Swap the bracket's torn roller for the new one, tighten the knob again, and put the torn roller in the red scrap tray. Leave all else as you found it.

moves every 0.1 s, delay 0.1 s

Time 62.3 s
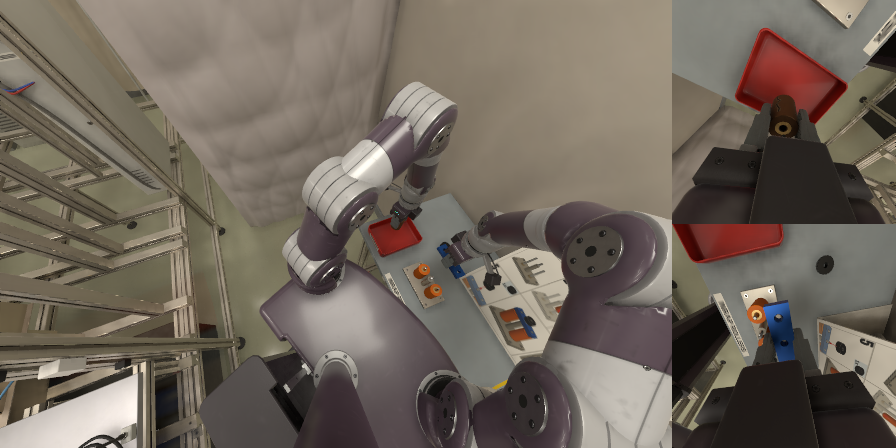C563 R585664300501600501593499536028e571550264 L555678344500600499424500435037e531558323

R480513480 L500499499
R489513488
R495512494
R497511497
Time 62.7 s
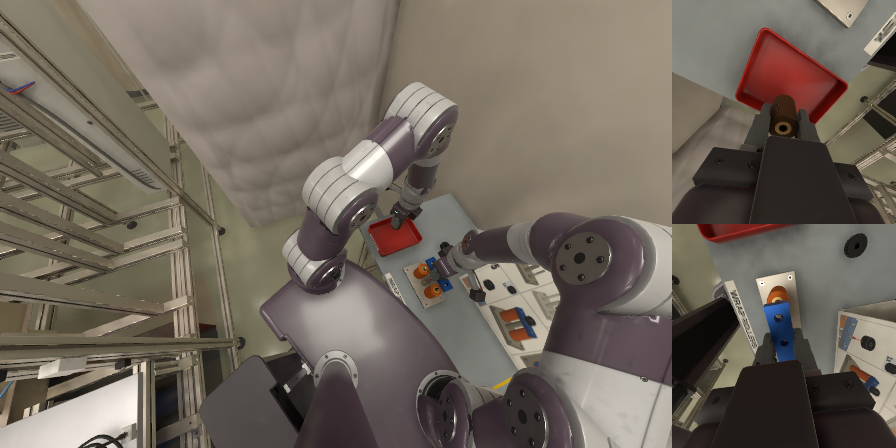C563 R578670293500600500593500536028e567550263 L555678344500600500424500435037e531558323

R498507498
R499502499
hold
hold
hold
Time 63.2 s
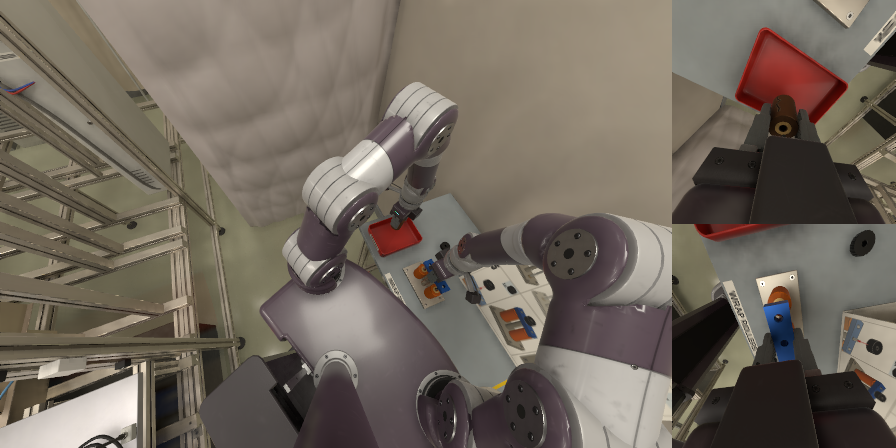C563 R577672293500600500593500536028e568552265 L555678344500600500424500435037e531558323

R499504499
R499509499
R500513500
R500515500
